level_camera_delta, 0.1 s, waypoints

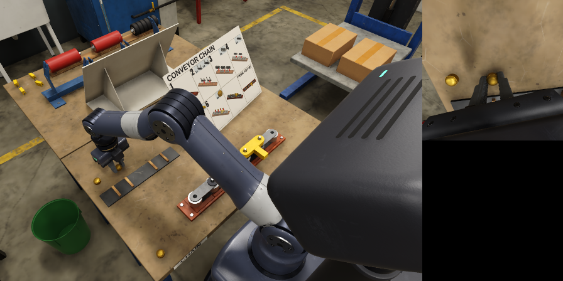R -328 838 580, 0 100 1, 61 0 79, 22. Base. Camera 858, 0 77 64, 100 0 0

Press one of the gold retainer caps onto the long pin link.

R520476500500500499478 B500500500
